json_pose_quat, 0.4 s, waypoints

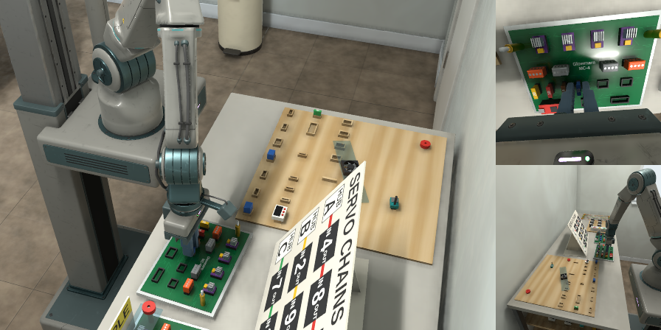R 319 -307 887, 0 0 -100, -7 -100 0, 13. Base. Camera 653 -1046 1835, -21 71 -67, 96 28 0
{"arm": {"position": [0.319, -0.307, 0.887], "rotation": [0.001, -0.999, 0.033, 0.000], "gripper": 0.013}, "base": [0.000, 0.000, 0.000]}

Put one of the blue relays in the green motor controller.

{"arm": {"position": [0.323, -0.299, 0.926]}}
